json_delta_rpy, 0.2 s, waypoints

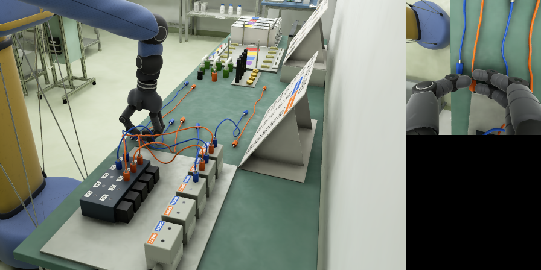R 721 -274 22, -17 0 -99, 99 -1 -17, 3, tips 0 -15 159, 15 7 160, -15 14 160. Camera 1176 -1233 622, -22 84 -49, 97 26 2

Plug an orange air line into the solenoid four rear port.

{"arm": {"position": {"x": -0.8, "y": 0.5, "z": 8.5}, "rotation": {"roll": 0.0, "pitch": 0.1, "yaw": 0.0}, "grip": 0.00, "thumb": {"thumb_x": 0.0, "thumb_y": 7.0, "thumb_z": -3.0}, "index": {"index_x": 0.0, "index_y": -5.1, "index_z": -2.2}, "middle": {"middle_x": 0.0, "middle_y": -4.9, "middle_z": -2.1}}}
